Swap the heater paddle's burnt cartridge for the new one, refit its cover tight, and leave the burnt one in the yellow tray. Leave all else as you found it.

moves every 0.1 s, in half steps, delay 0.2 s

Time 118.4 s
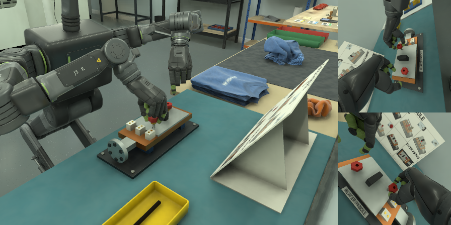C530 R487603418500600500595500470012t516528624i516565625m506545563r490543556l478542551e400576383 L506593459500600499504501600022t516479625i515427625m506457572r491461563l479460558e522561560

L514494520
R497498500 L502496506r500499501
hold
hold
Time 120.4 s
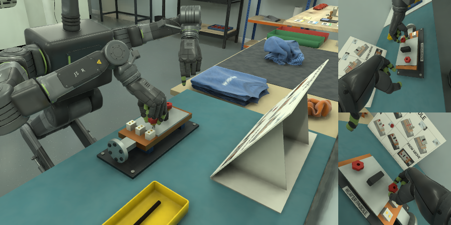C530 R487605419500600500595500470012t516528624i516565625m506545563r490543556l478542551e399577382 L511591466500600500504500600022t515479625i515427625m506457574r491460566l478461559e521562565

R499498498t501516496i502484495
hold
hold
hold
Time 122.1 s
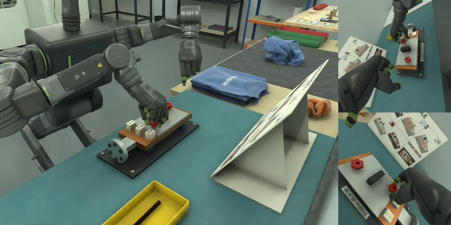C530 R487607418500600500595500470012t516528624i516566625m506545563r490543556l478542551e399578382 L512591466500600500504500600022t515479625i515427625m506457574r491460566l478461559e521562565

R499496506t501498500i501501500
Rt501498500i501501500
R501498502t501496500i501502500
R517500496t500490500i500510500m500499505r500499504l500499501
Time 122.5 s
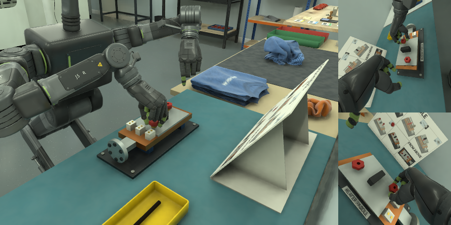C530 R487607419500600500595500470015t516527624i516569625m506545563r490543556l478542551e400578383 L512591466500600500504500600022t515479625i515427625m506457574r491460566l478461559e521562565

R532500490t499488500i499511500m500500506l501498505
R532500497m500500506r500498507l500498504
R525498507t499497500i499503500m500500506l501498504
R521498510t500503500m500499505r500501503l500499504
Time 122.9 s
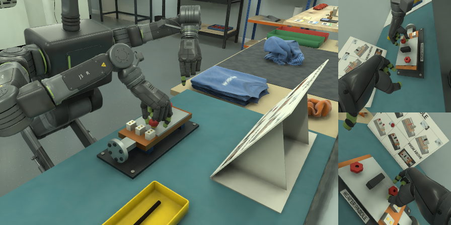C530 R491607418500600500595500470035t516511624i516578626m506544568r490542560l478540554e404578384 L511591466501600500504500600022t515479625i515427625m506457574r491460566l478461559e521562565

R522500504t501507500i499500500m500499504r500500502l501500504
R520500498t501510500r500500502
R519498492t500513500
R515498482t498515500l500500501
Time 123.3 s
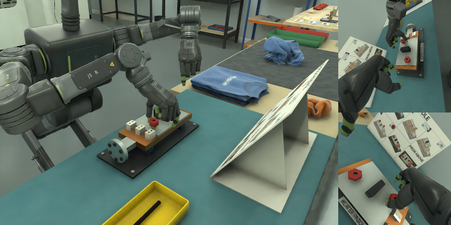C530 R496607420499600500595501470042t517505624i515580626m506543574r490541565l479539559e408578386 L511591466500600500504500600022t515479625i515427625m506457574r491460566l478461559e521562565

R510498476t496514500r500499501
R501500473t493511499
R491502472t491505499
R483502475t490500500
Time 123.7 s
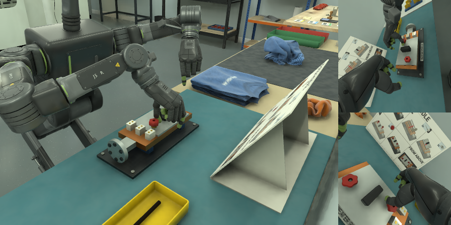C530 R500607417500600500595500470025t521521624i515580626m506543574r490540566l478539560e409578386 L512591466500600500504500600022t515479625i515427625m506457574r491460566l478461559e521562565

R477502482t491495500
R473500492t492490501
R471498501t496487501
R475500510t499484501e485496493
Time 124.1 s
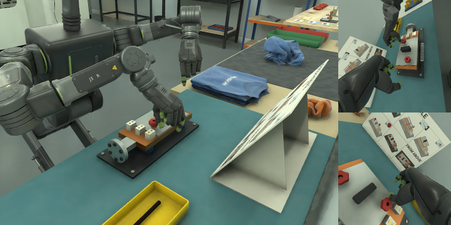C530 R497607414500600500595500470019t512527623i515580626m506543574r490540566l478539560e405579385 L512591466500600500504500600022t515479625i515427625m506457574r491460566l478461559e521562565

R479500519t503484501
R484500523t506486501
R494500526t509490501
R504500524t511495501
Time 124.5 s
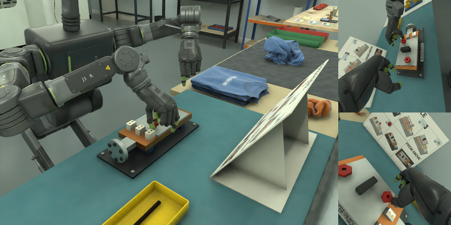C530 R493607415500600500595500470035t506511623i515580626m506543574r490540566l478539560e403578384 L511591466500600500504500600022t515479625i515427625m506457574r491460566l478461559e521562565

R509498520t511500501
R515498514t510505501
R519498509t508509500
R519498499t505511500
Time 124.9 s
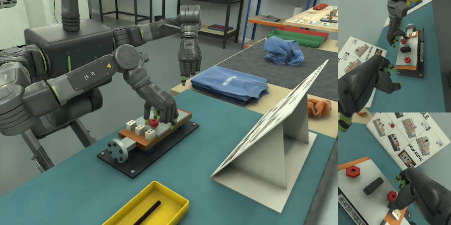C530 R495607419500600500596500470044t515502624i515580626m506543574r490540566l478539560e406578385 L511591466500600500504500600022t515479625i515427625m506457574r491460566l478461559e521562565

R517498493t502513500
R511498485t499512500
R506498481t497511500
R500500476t495509500
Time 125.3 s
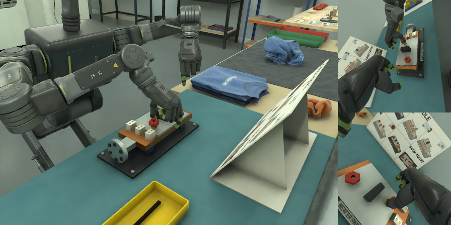C530 R498607419500600500595500470037t522510624i515580626m506543574r490540566l478539560e409578386 L512591466500600500504500600022t515479625i515427625m506457574r491460566l478461559e521562565

R493500473t492506500
R484502474t490502500
R478502479t488497500
R473502485t488491500
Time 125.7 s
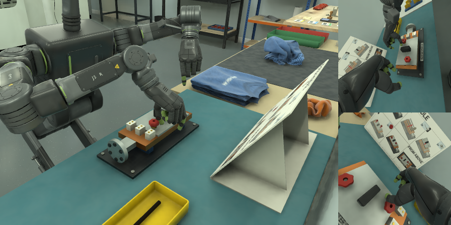C530 R499607416500600500595500470023t524524624i515580626m506543574r490540566l478539560e407578386 L512591466500600500504500600022t515479625i515427625m506457574r491460566l478461559e521562565

R469502495t490486500
R470500506t494483501
R475498517t499484501
R486498522t502487501
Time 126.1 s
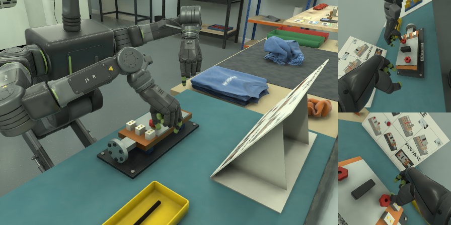C530 R495607413500600500595500470024t509523623i515580626m506543574r490540566l478539560e403579384 L512591466500600500504500600022t515479625i515427625m506457574r491460566l478461559e521562565

R494498526t505491500
R503498525t507495500
R507498520t508499501
R506498513t509503501
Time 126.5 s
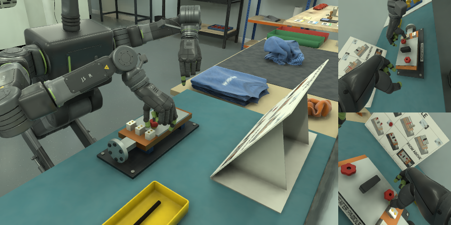C530 R493607417500600500595500470039t507507623i515580626m506543574r490540566l478539560e404579384 L511591466500600500504500600022t515479625i515427625m506457574r491460566l478461559e521562565

Rt509506501
Rt508509501
Rt506511501
Rt504512500
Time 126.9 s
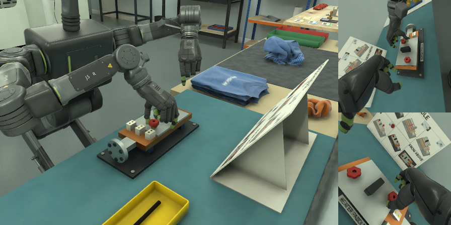C530 R494607419500600500595500470042t515504624i515580626m506543574r490540566l478539560e405579385 L511591466500600500504500600022t515479625i515427625m506457574r491460566l478461559e521562565

Rt502513500
Rt500513499
R502498499t498513499
R507498500t497512499
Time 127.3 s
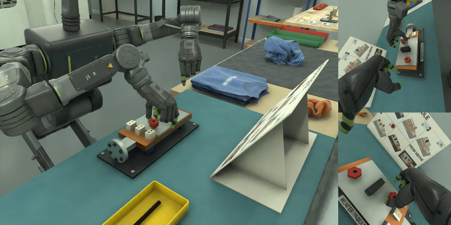C530 R494607419500600500595500470037t520509625i515580626m506543574r490540566l478539560e406579385 L511591466500600500504500600022t515479625i515427625m506457574r491460566l478461559e521562565

R514498500t496512499e512492506
R518498495t495511499
R519498489t493510499
R512498482t492506499
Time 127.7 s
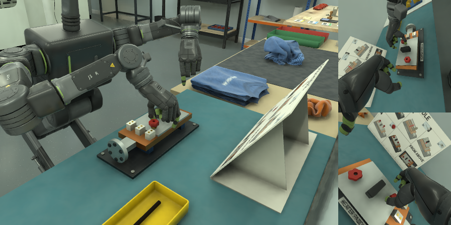C530 R497608420500600500595500470030t520517624i515580626m506543574r490540566l478539560e408578386 L512591466500600500504500600022t515479625i515427625m506457574r491460566l478461559e521562565

R504498478
R496498476t492499500
R488498476t492495500
R482498478t492492501
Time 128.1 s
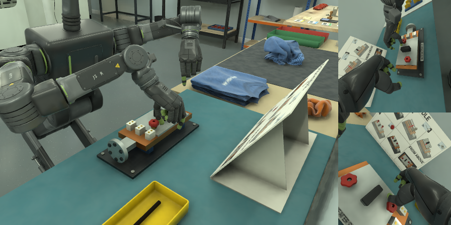C530 R499607417500600500595500470021t517525623i515580626m506543574r490540566l478539560e408578386 L512591466500600500504500600022t515479625i515427625m506457574r491460566l478461559e521562565

R479500483t493489501
R473502492t495486501
R471502501t499484501
R475502510t502484501
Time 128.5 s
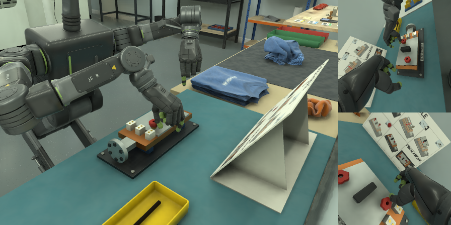C530 R496607413500600500595500470022t509524623i515580626m506543574r490540566l478539560e404578384 L512591466500600500504500600022t515479625i515427625m506457574r491460566l478461559e521562565

R480500517t505486501
R488500521t508490500
R494498523t509495500
R503500525t509499500
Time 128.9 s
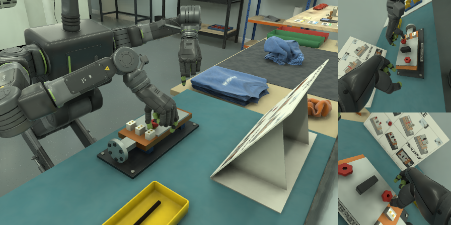C530 R493608415500600500595500470037t507509624i515580626m506543574r490540566l478539560e403579384 L511591466500600500504500600022t515479625i515427625m506457574r491460566l478461559e521562565

R509500520t509503501
R516500513t508506501
R520498508t506508501
R519498499t503511501
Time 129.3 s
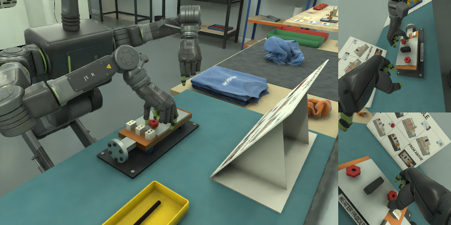C530 R494608419500600500595500470043t515503624i515580626m506543574r490540566l478539560e406579385 L511591466500600500504500600022t515479625i515427625m506457574r491460566l478461559e521562565

R518498490t500512500
R512498482t498512500
R506496477t496512499
R499498474t493509499
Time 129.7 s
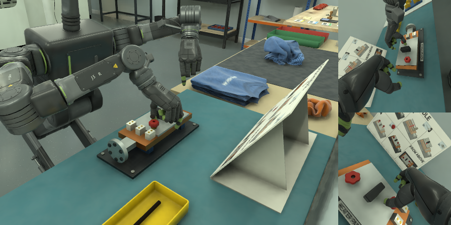C530 R498608419500600500595500470037t522509625i515580626m506543574r490540566l478539560e409579386 L512591466500600500504500600022t515479625i515427625m506457574r491460566l478461559e521562565

R491500472t490505499
R483502475t489500500e482496491
R477502482t488495500
R473502492t490490501
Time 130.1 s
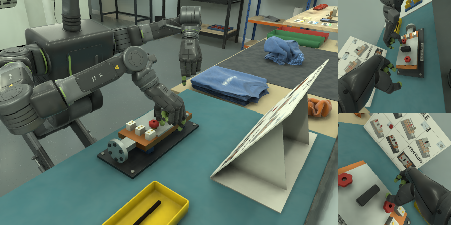C530 R499608414500600500595500470020t520526623i515580626m506543574r490540566l478539560e407579385 L512591466500600500504500600022t515479625i515427625m506457574r491460566l478461559e521562565

R472500502t493487501
R474500511t497485501
R478500518t501485501
R486500522t505488501
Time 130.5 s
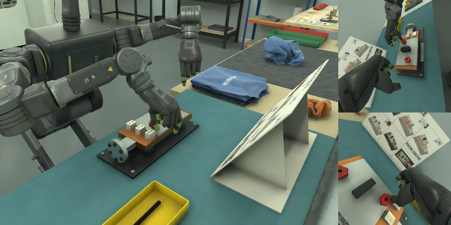C530 R494608413500600500595500470027t507520623i515580626m506543574r490540566l478539560e403578384 L512591466500600500504500600022t515479625i515427625m506457574r491460566l478461559e521562565

R493498525t507491501
R501498526t509496501
R508498521t510500501
R516498516t510504501
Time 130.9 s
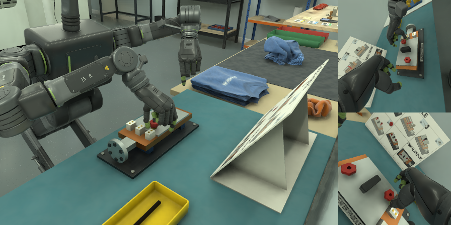C530 R493608418500600500595500470041t508506624i515580626m506543574r490540566l478539560e404579384 L511591466500600500504500600022t515479625i515427625m506457574r491460566l478461559e521562565

R520498511t509507500
R520498501t507510500
R518498490t503512500
R519496485t500513500
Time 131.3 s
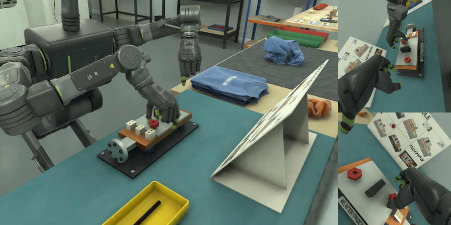C530 R496608420500600500595500470042t518504624i515580626m506543574r490540566l478539560e407579386 L511591466500600500504500600022t515479625i515427625m506457574r491460566l478461559e521562565

R522496480t497515500
R525494483t495519500
R520494491t493521499
R491498526t494508499
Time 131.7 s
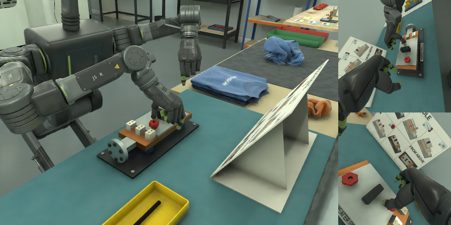C530 R500608418500600500595500470042t525505624i515580626m506543574r490540566l478539560e410579387 L511591466501600500504500600022t515479625i515427625m506457574r491460566l478461559e521562565

R457498550t497497500e488494494
R426494527t498493501
R418490484t499494501
R442494472
